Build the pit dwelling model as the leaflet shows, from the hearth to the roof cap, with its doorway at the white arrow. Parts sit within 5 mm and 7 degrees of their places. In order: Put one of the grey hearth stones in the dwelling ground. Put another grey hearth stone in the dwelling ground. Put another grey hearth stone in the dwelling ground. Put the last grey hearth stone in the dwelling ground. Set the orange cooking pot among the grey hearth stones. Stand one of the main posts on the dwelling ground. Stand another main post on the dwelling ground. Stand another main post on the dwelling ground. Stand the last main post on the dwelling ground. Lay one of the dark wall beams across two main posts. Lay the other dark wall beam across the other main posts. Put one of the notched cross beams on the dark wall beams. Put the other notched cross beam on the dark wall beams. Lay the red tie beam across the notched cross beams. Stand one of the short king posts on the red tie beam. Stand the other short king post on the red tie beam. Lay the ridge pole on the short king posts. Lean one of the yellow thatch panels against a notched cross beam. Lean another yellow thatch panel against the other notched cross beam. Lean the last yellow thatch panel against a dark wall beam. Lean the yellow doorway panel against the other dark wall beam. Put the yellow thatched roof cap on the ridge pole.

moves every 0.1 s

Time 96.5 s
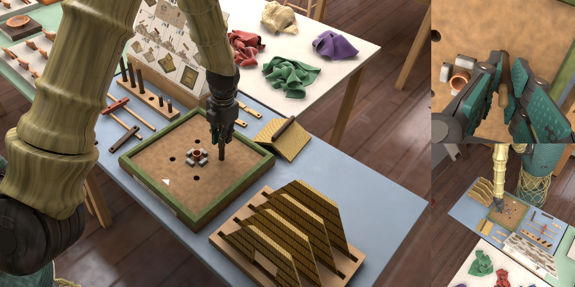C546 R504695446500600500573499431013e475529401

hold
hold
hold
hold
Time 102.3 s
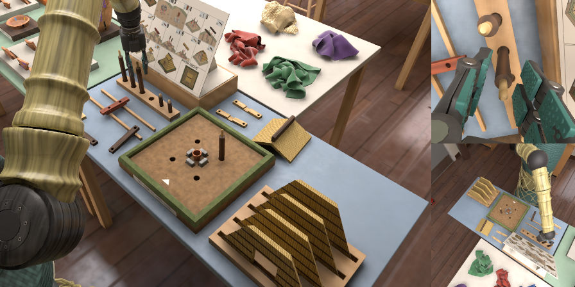C546 R428694534500600499596500528035e438560441

R500506499501500500500
R500502500
R500500500
R500499500500500500472
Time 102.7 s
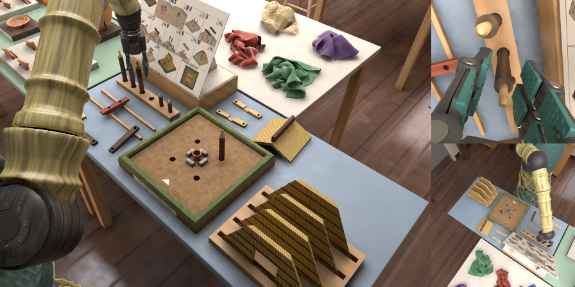C546 R428695534500600500596500528035e438561442

hold
hold
hold
hold
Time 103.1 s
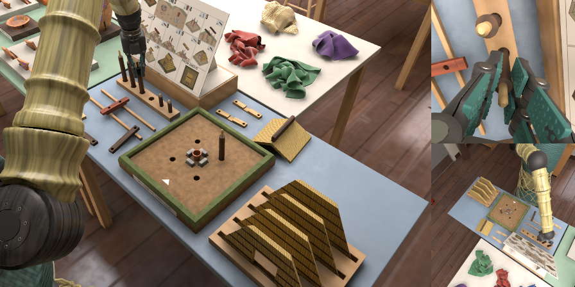C546 R428695534500600500596500528013e438561442

hold
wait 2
R500492500
R500484498
R504481489
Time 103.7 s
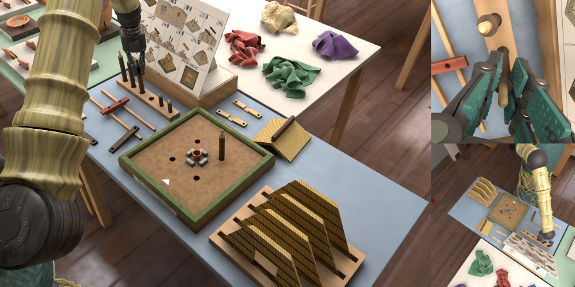C546 R428693534500600500596500528013e438559440

R509483478
R515486467
R518489458
R519491454
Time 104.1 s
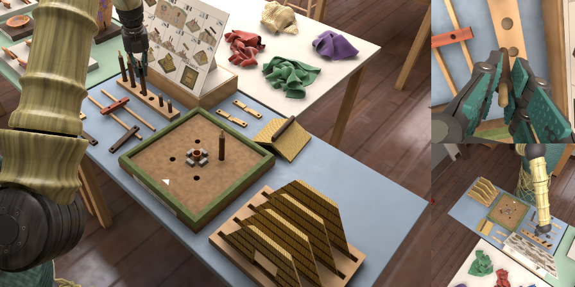C546 R434686520500600500596500528013e442547431

R520493453
R520494453
R520495453e518477474
R520495453
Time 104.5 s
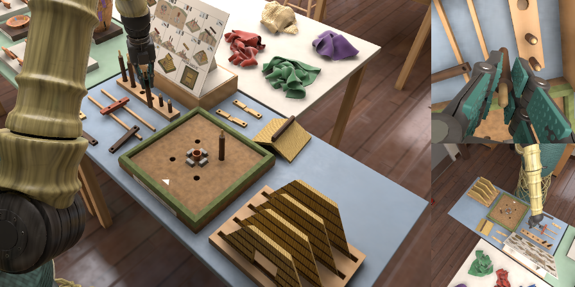C546 R442683500500600500596500528013e449535420

R520495454
R520494454
R520494454
R520494453
